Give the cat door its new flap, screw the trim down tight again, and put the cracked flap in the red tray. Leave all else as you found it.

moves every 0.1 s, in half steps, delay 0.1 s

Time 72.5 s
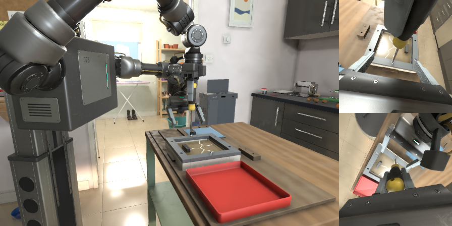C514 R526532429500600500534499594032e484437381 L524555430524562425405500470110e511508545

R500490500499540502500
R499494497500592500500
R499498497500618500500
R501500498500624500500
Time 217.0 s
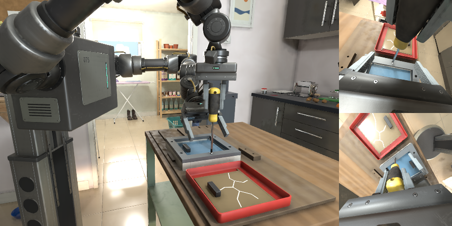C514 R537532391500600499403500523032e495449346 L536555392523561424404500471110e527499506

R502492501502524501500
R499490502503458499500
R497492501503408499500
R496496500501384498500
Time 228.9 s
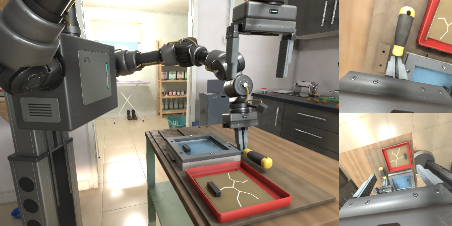C514 R549507350500600500404500472110e483436342 L566571402507597478405500467005e523487465

L500510500
L499520502
L499524502
L501522503
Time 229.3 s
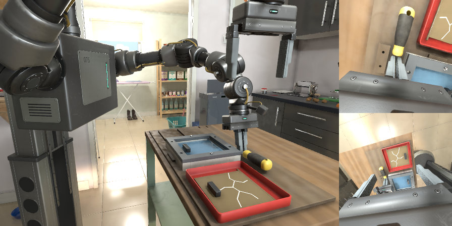C514 R549507350500600501404500472110e483436342 L566573402507597478405500467005e524488465

L500514500500502500515
L500508500502502501506
L500508500502500501500
hold
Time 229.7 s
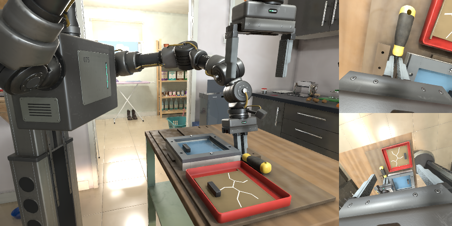C514 R549507350500600500404500472110e483436342 L566576402507597478405500468017e524490464

hold
hold
hold
hold
L497490501
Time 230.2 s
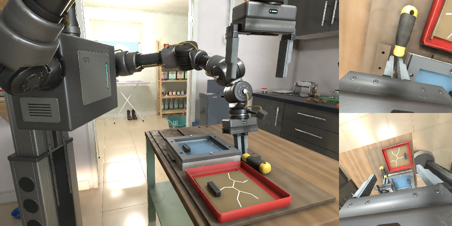C514 R549507350500600501404500472110e483436342 L567576403507597478405500468011e524490464

L496476505
L495450511
L493430515e496444523
L497414512
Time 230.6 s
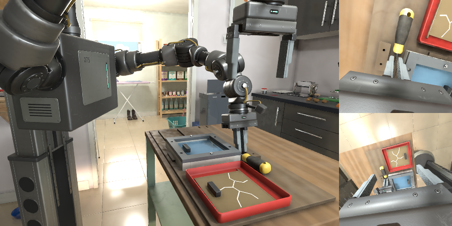C514 R550507349500600501404500472110e483436342 L566570404507597478405500468011e524487466

L496412509
L498414504
L499416502500500500540
L499436502500500500540
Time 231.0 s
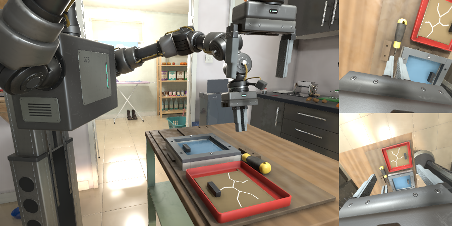C514 R549507350500600501404500472110e483436342 L566552405508597478405500468011e522475469

L499460502500500500540
L499482502502500501540
L502494501500500500540
L502500501500500500540
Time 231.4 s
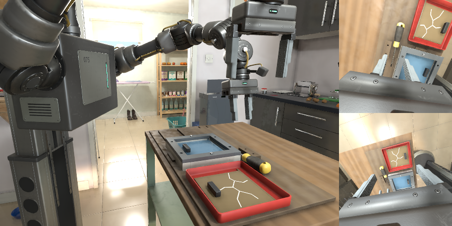C514 R549507350500600500404500472110e483436342 L565544406507597478405500468051e520469469

L500500500500500500540
L500500500500500500537
hold
hold
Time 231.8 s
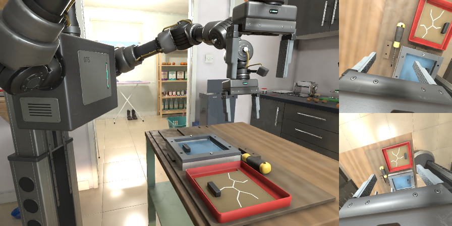C514 R549507350500600501404500472110e483436342 L566545406507597478405500468109e520469469

hold
hold
hold
hold
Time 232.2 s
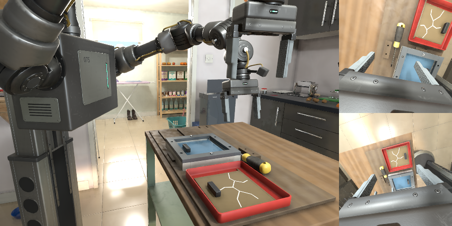C514 R549507350500600501404500472110e483436342 L566545406507597478405500468110e520469469

hold
hold
hold
hold
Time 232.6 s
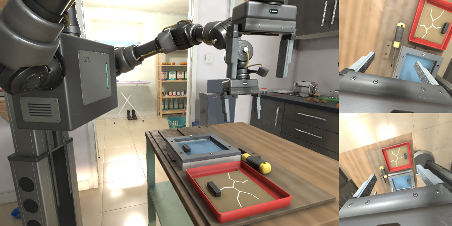C514 R549507350500600501404500472110e483436342 L566545406507597478405500468110e520469469

done
